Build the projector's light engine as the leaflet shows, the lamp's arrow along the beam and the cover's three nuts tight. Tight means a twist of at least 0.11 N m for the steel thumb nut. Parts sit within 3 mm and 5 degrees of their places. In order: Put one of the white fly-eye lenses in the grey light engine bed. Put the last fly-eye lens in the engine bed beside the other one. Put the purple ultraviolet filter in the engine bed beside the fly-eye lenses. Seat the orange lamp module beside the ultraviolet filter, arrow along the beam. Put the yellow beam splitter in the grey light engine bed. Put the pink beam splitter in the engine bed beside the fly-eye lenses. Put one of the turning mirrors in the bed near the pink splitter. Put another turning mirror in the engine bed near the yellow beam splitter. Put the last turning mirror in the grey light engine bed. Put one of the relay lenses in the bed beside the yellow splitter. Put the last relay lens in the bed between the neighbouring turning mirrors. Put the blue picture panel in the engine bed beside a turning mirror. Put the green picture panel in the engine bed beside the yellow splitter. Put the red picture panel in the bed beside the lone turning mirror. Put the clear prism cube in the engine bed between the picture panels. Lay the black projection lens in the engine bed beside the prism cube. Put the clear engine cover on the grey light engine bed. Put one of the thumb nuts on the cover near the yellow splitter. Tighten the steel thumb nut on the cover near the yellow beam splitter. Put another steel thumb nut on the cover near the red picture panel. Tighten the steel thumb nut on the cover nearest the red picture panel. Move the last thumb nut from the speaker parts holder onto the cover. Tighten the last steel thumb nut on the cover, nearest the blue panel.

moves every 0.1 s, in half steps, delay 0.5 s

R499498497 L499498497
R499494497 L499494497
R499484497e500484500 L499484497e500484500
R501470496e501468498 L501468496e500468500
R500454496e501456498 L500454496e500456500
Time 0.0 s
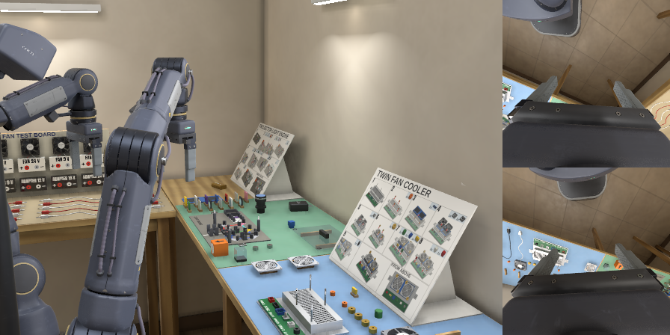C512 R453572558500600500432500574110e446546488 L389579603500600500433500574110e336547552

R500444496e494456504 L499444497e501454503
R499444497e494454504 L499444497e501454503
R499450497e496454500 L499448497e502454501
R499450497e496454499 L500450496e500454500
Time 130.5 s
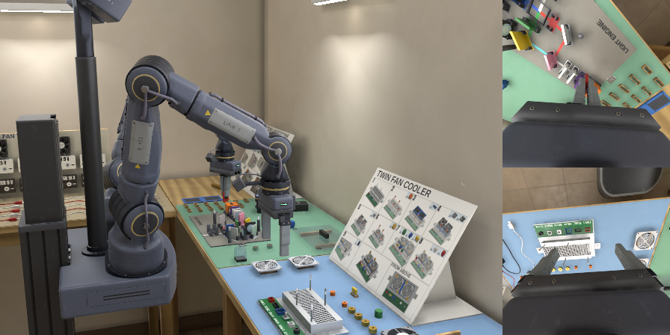C512 R511614556500600500469500595110e443517550 L475629723500600501426499567004e413525711

L499552480498510499500
L498544495
L497526501
hold
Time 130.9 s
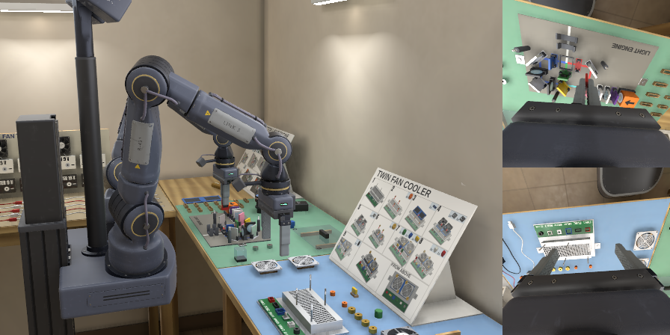C512 R511614556500600500469500595110e443517550 L475630698499600501464499593004e414523707

hold
L498498499
hold
L497500501500498500500
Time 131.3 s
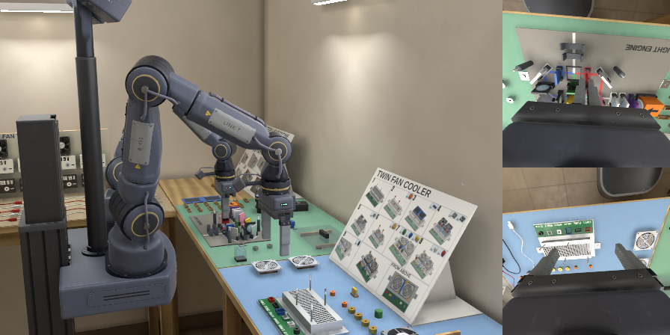C512 R511614556500600500469500595110e443517550 L475640694500600500472499596004e421526708

L494502504498496499500
L494506504
L497508503
L498510499
L498510499
L498510499
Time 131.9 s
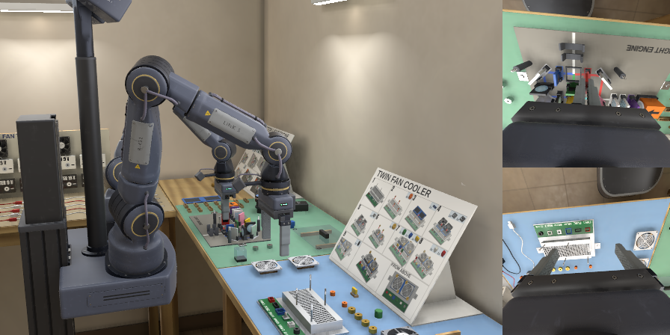C512 R511614556500600500469500595110e443517550 L475640694500600500471500596004e422526708

L498510499
L498512499
L500510500
L500506500
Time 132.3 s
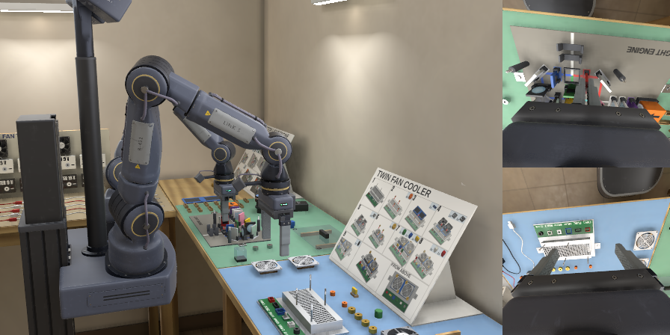C512 R511614556500600500469500595110e443517550 L475642695500600500470500595004e422527709

L498498499
hold
hold
hold
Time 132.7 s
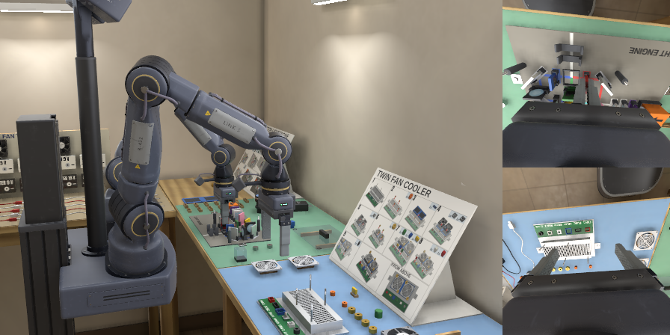C512 R511614556500600500469500595110e443517550 L475645695500600500470500595004e424527709

hold
hold
L500500500500500500514
L500500500500500500508
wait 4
L497498501
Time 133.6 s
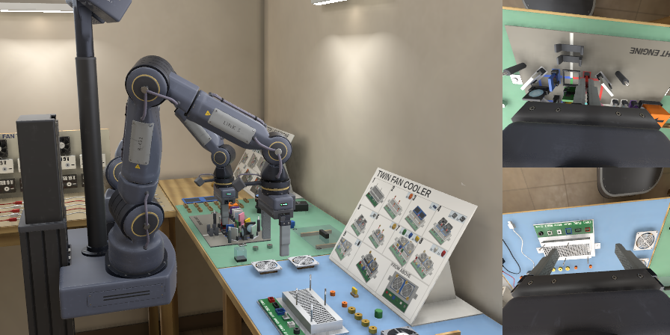C512 R511614556500600500469500595110e443517550 L475645695500600500470500595004e425528709

L497488501
L498474499
L498448499
L498426499500500500536
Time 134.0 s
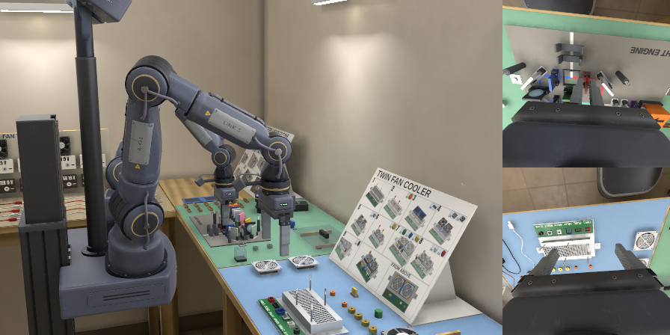C512 R511614556500600500469500595110e443517550 L475645695500600500470500595012e425528709

L498412499
L496410499
L481420506
L459442513500498500500
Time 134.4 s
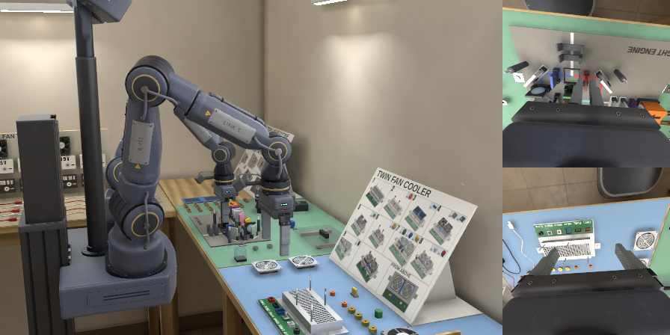C512 R511614556500600500469500595110e443517550 L475642695500600500470500595012e423527709

L451468516
L458486514
L473498509
hold
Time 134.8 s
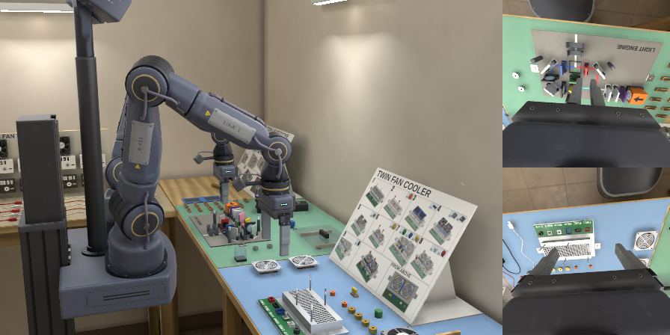C512 R511614556500600500469500595110e443517550 L474624695500600500470500595022e412522705

hold
hold
B500498500
B500491500
